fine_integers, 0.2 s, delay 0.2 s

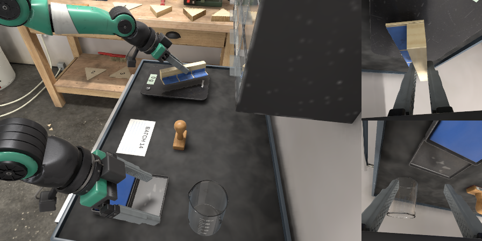R 304 -75 66, 57 24 -79, -38 92 0, 80. L 308 375 74, 61 35 -71, -49 87 0, 17. Camera 394 -286 491, -10 71 -70, 99 15 1
30416,-7533,6594,-4842,24404,1687,8000,30792,37550,7395,-6082,22949,2467,1687

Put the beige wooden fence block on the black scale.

30434,-7534,6598,-4833,24398,1674,8000,29747,38601,7045,-6240,22985,2596,0
